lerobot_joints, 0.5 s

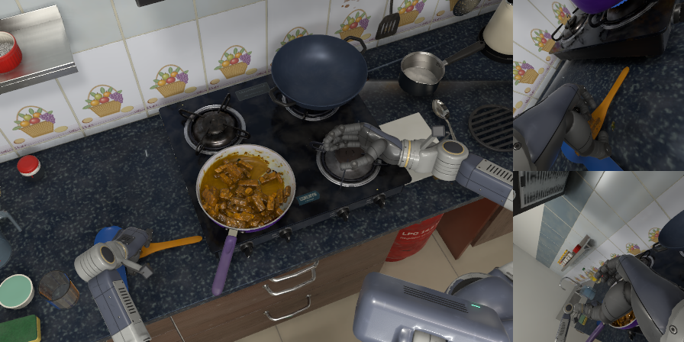R joints 77 103 -96 105 -154 -31 -21, 484 -133 413, -7 100 -3, 100 7 5, 52, tips 15 13 124, 21 80 126, 4 80 125, -12 80 122, -27 83 109. L joints 49 52 -44 65 61 -79 -48, 582 339 65, -1 1 -100, -77 64 1, 29, tips 16 -15 109, 16 -75 108, 6 -43 74, -10 -40 66, -21 -39 59. Torso joints 601. Base. Camera -46 237 1351, 50 -18 -85, -37 -93 -2
{"right_j1.pos": 76.8, "right_j2.pos": 102.7, "right_j3.pos": -95.8, "right_j4.pos": 105.2, "right_j5.pos": -153.8, "right_j6.pos": -31.1, "right_j7.pos": -20.9, "right_grip.pos": 54, "right_thumb_x.pos": 14.9, "right_thumb_y.pos": 13.3, "right_thumb_z.pos": 124.1, "right_index_x.pos": 21.3, "right_index_y.pos": 80.0, "right_index_z.pos": 125.8, "right_middle_x.pos": 4.0, "right_middle_y.pos": 80.4, "right_middle_z.pos": 125.1, "right_ring_x.pos": -12.5, "right_ring_y.pos": 80.5, "right_ring_z.pos": 121.7, "right_little_x.pos": -27.3, "right_little_y.pos": 82.7, "right_little_z.pos": 109.0, "left_j1.pos": 49.1, "left_j2.pos": 51.7, "left_j3.pos": -44.3, "left_j4.pos": 64.9, "left_j5.pos": 61.2, "left_j6.pos": -79.1, "left_j7.pos": -47.6, "left_grip.pos": 30, "left_thumb_x.pos": 16.2, "left_thumb_y.pos": -15.1, "left_thumb_z.pos": 108.8, "left_index_x.pos": 16.2, "left_index_y.pos": -75.5, "left_index_z.pos": 107.8, "left_middle_x.pos": 5.8, "left_middle_y.pos": -43.2, "left_middle_z.pos": 74.4, "left_ring_x.pos": -10.2, "left_ring_y.pos": -40.0, "left_ring_z.pos": 65.8, "left_little_x.pos": -21.1, "left_little_y.pos": -38.9, "left_little_z.pos": 59.3, "t1.pos": 601.5, "forward.pos": 0.0, "left.pos": 0.0, "turn_left.pos": 0.0}

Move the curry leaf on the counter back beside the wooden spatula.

{"right_j1.pos": 76.9, "right_j2.pos": 102.7, "right_j3.pos": -95.8, "right_j4.pos": 105.3, "right_j5.pos": -153.8, "right_j6.pos": -31.1, "right_j7.pos": -20.9, "right_grip.pos": 54, "right_thumb_x.pos": 14.9, "right_thumb_y.pos": 13.4, "right_thumb_z.pos": 124.2, "right_index_x.pos": 21.3, "right_index_y.pos": 80.2, "right_index_z.pos": 125.8, "right_middle_x.pos": 3.5, "right_middle_y.pos": 80.1, "right_middle_z.pos": 124.9, "right_ring_x.pos": -12.5, "right_ring_y.pos": 80.7, "right_ring_z.pos": 121.7, "right_little_x.pos": -27.3, "right_little_y.pos": 82.5, "right_little_z.pos": 108.7, "left_j1.pos": 41.3, "left_j2.pos": 61.2, "left_j3.pos": -43.1, "left_j4.pos": 41.6, "left_j5.pos": 73.8, "left_j6.pos": -89.6, "left_j7.pos": -83.2, "left_grip.pos": 23, "left_thumb_x.pos": 16.1, "left_thumb_y.pos": -21.2, "left_thumb_z.pos": 106.6, "left_index_x.pos": 16.5, "left_index_y.pos": -72.1, "left_index_z.pos": 107.7, "left_middle_x.pos": 5.8, "left_middle_y.pos": -44.2, "left_middle_z.pos": 74.5, "left_ring_x.pos": -10.2, "left_ring_y.pos": -40.0, "left_ring_z.pos": 66.8, "left_little_x.pos": -21.1, "left_little_y.pos": -38.9, "left_little_z.pos": 60.3, "t1.pos": 601.5, "forward.pos": 0.0, "left.pos": 0.0, "turn_left.pos": 0.0}
